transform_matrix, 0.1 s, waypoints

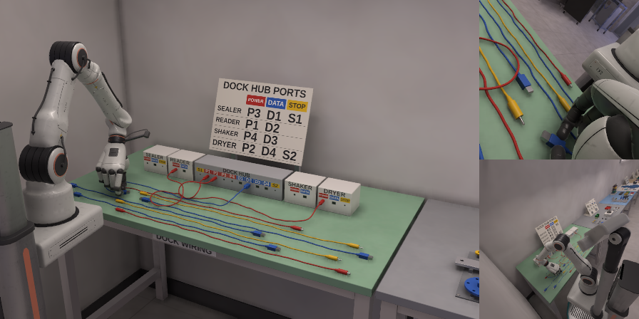R 432 -3 1, 0 0 -100, -94 -35 0, 0, tips 24 51 154, 26 82 156, 9 62 91, -14 59 81, -31 59 73. Base. Camera -1118 -1146 831, 87 36 -35, 38 -92 -1
matrix: 0.347 -0.938 0.000 0.432 -0.938 -0.347 -0.003 -0.003 0.003 0.001 -1.000 0.001; gripper: 0.000; thumb: 0.024 0.051 0.154; index: 0.026 0.082 0.156; middle: 0.009 0.062 0.091; ring: -0.014 0.059 0.081; little: -0.031 0.059 0.073
base: 0.000 0.000 0.000

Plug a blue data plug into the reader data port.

matrix: 0.347 -0.938 0.001 0.432 -0.938 -0.347 -0.003 -0.004 0.003 0.001 -1.000 0.003; thumb: 0.028 0.075 0.141; index: 0.031 0.060 0.142; middle: 0.009 0.062 0.090; ring: -0.015 0.059 0.081
